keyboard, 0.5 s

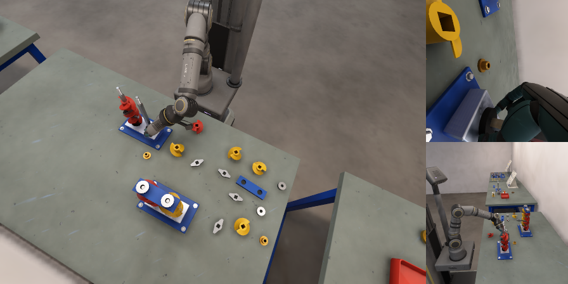R -197 690 369, -45 79 42, -69 0 -72, 23, tips 12 14 104, 13 60 105, 5 37 53. Base. Camera 1502, 7 90 42, 100 -8 0

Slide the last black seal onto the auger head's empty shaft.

> d1 z2 thumb -1 -14 2 index -2 13 3
